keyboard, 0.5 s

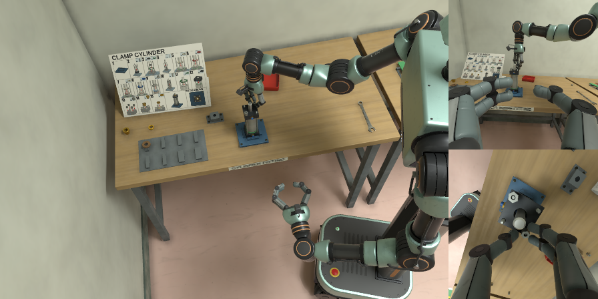R 13 1274 1053, 0 100 1, -64 0 77, 14, tips 0 -16 146, 12 15 147, -12 15 147. L 112 1237 651, -17 -11 98, 99 0 17, 29, tips 0 24 129, 12 -23 131, -12 -23 131. Base. Camera 2317, -7 84 54, 100 9 0

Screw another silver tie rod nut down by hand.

R> d1 w1 q20 L> x1
